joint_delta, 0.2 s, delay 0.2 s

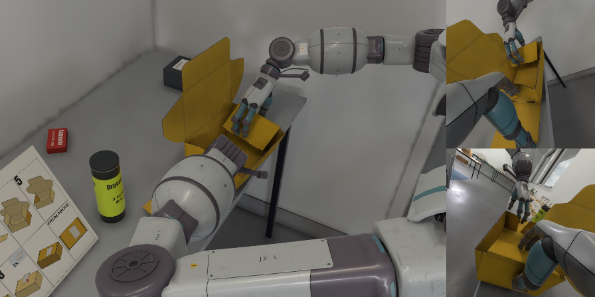R joints 69 69 -57 93 -58 59 107, 652 -360 888, 5 21 -98, 22 95 22, 71, tips 15 10 153, 31 97 154, 6 107 156. L joints 103 34 -101 115 46 -44 33, 623 -88 884, 16 -1 -99, -45 89 -8, 119, tips 21 13 152, 29 -127 154, 5 -131 154. Torso joints 474. Base. Camera 204 752 1810, 33 -69 -65, -88 -47 4

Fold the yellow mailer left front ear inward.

R501502500503496500501485t503539494i499483498m501477494 L500500500500500500500499t500500501i501495498m500499500 B500500500
